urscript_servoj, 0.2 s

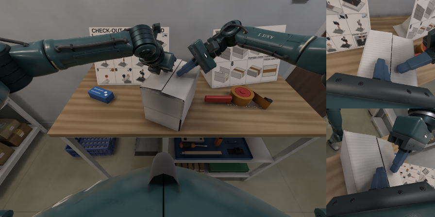R joints 93 31 -100 64 -33 69 35, 560 -65 1060, -13 77 -62, 32 63 71, 0. L joints 91 22 -90 93 58 -62 53, 586 -9 1061, 60 -29 -74, -43 -90 0, 0. Torso joints 430. Base. Head 0 48. Camera 107 0 1357, 67 0 -74, 0 -100 0
servoj([1.6279, 0.5342, -1.7373, 1.1158, -0.5815, 1.1967, 0.6132]) # right
rq_move(255) # right
servoj([1.5868, 0.3918, -1.5632, 1.6303, 1.0207, -1.0876, 0.9320]) # left
rq_move(255) # left
set_torso([0.430])
set_base([0.000, 0.000, 0.0000])
set_head([0.0017, 0.8384])

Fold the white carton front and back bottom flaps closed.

servoj([1.6292, 0.5276, -1.7475, 1.1124, -0.5737, 1.1922, 0.6081]) # right
rq_move(254) # right
servoj([1.5929, 0.3909, -1.5737, 1.6466, 1.0172, -1.1010, 0.9686]) # left
rq_move(254) # left
set_torso([0.429])
set_base([0.000, 0.000, 0.0001])
